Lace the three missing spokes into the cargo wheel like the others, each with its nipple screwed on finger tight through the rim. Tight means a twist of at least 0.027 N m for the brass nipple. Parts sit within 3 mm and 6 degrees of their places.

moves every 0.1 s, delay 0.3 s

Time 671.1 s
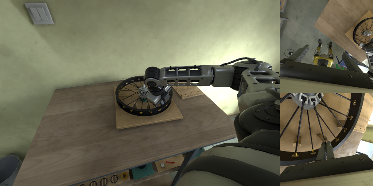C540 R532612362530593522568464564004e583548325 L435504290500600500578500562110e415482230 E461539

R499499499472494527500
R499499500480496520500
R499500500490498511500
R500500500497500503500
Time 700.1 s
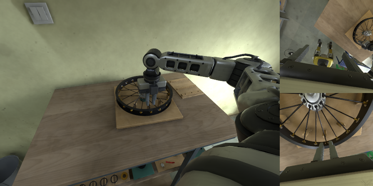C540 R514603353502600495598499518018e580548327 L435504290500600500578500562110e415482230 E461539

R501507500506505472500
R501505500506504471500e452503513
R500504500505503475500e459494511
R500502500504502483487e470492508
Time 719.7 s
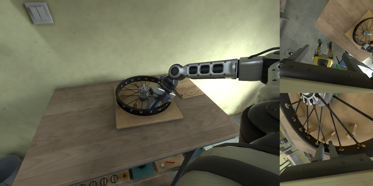C540 R513611352450585484582552524012e593538318 L435504290500600500578500562110e415482230 E461539

R503502501510508448500
R503499501511508448500
R502497501509507457500
R501500501506504474489
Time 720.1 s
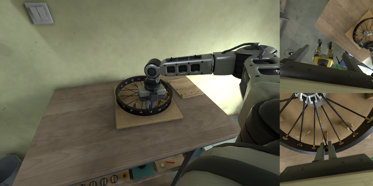C540 R513612352507600496598494518012e580539328 L435504290500600500578500562110e415482230 E461539

R500502500500500498500
R499502499496496522500
R498503499492494541500e569491482
R496503498489492551500e580491470
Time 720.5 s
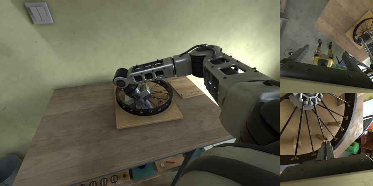C540 R515611352555584503583445508005e553542337 L435504290500600500578500562110e415482229 E461539

R496502498489492551500
R496501498490492548500
R497500499492493540500
R498500500494495531515
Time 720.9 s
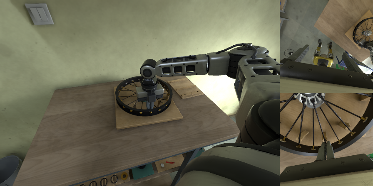C540 R514612352506600496598495518004e577540330 L435504290500600500578500562110e415482230 E461539

R499501500498499510508
R500501500503502487500
R500501500506504468500
R502502501508506457500
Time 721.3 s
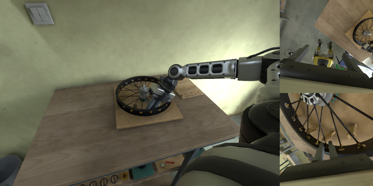C540 R513612352447583483580555524017e593539319 L435504290500600500578500562110e415482230 E461539

R503502502510508450500e440504537
R503500502512509446500
R503497502512508450500
R502497501509506460500
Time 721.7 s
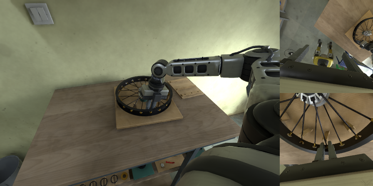C540 R513613352493599492598508520012e584540325 L435504290500600500578500562110e415482230 E461539

R501498501504503481488
R500500500499499506500
R500502500494496529500
R497504499490493545500
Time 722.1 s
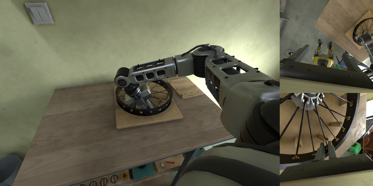C540 R514612353551586503585449508012e554542337 L435504290500600500578500562110e415482230 E461539

R496503498489491552500
R496503498489491552500
R496501498490492547500
R497501498493494538500
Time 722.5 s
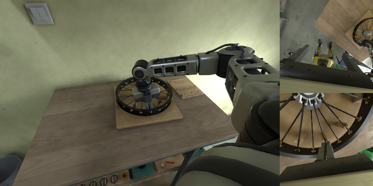C540 R513612353510599497598491517004e570541333 L435504290500600500578500562110e415482230 E461539

R498501499496497524515
R499502499500500501508
R500503499504503479500
R501501499507505464500e473501522
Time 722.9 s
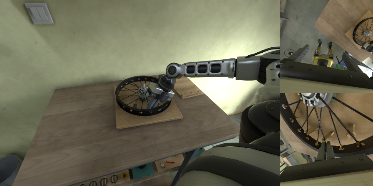C540 R513611352450585484582553523004e592539319 L435504290500600500578500562110e415482230 E461539

R503500501509506455500e456502531
R503500502510507449500e435505537
R502499502511509447500e418507535
R501497501511507454500e422507524
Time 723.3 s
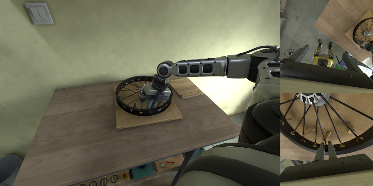C540 R513612352481598490596520521012e588540323 L435504290500600500578500562110e415482230 E461539

R501496500508505465488e438504513
R501498499502501488500e478498504
R498501500497497514500e522494497
R497502499493495535500
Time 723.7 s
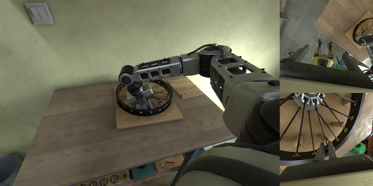C540 R514612352543590502590457510012e558542337 L435504290500600500578500562110e415482229 E461539

R497502498490493549500
R496502498489491552500
R496501497489492549500
R497500498491493543500
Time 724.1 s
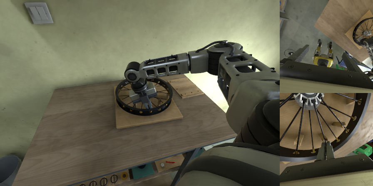C540 R514611353533594501594467512004e564540336 L435504290500600500578500562110e415482230 E461539

R497500499493494536500
R498499500495496525500
R499500500498499512500
hold
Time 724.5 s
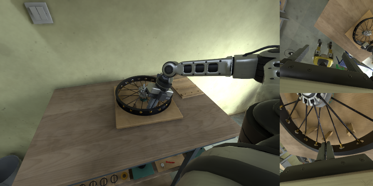C540 R513611352463592487589540523004e591538321 L435504290500600500578500562110e415482230 E461539

hold
hold
R500501499502501488514
R501502499504503475508
R501503500506505464500e474500522
